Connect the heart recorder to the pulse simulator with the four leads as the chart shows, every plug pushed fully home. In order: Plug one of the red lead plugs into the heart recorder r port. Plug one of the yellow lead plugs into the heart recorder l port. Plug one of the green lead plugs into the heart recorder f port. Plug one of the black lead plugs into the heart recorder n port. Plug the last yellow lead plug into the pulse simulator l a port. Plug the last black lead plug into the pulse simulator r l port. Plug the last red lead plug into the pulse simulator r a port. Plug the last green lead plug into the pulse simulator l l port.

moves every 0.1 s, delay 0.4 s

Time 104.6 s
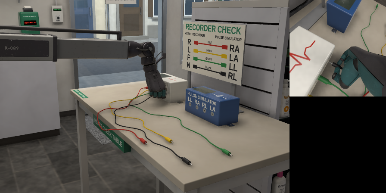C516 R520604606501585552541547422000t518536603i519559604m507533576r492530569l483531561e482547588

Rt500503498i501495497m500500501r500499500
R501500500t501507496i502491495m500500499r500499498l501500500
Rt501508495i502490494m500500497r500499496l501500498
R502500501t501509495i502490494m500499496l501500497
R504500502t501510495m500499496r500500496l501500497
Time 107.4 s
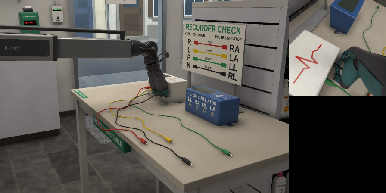C516 R521601607503586551540546421000t516536604i519559604m507533570r492529564l483530556e483543589

R473502444492525499500m499502511r500500505
R474504444492526500500m500501503r500500505l500501503
R475503442491526500500m500501503r500500505l500501502
R476503441491526501500m500501503r499502504l500501506
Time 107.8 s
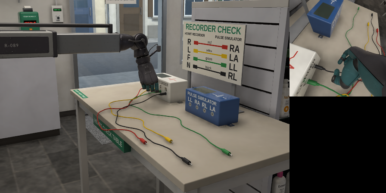C516 R512594594514588546526542413003t516531605i518564605m507533574r492529569l482530561e472539583

R475503443491526502500
R474503444491526503500m500501503
R474504444492525503500m500501502
R475504443492525504500
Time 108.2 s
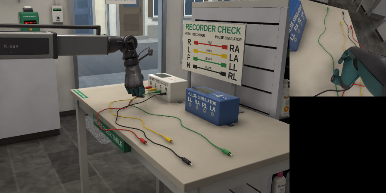C516 R499595567530592526489530405004t517530604i518565605m507534583r492530576l482531566e461540569

R475504443492526505500
R476504443493526506500
R476507442493525506500
R475509442494523506500
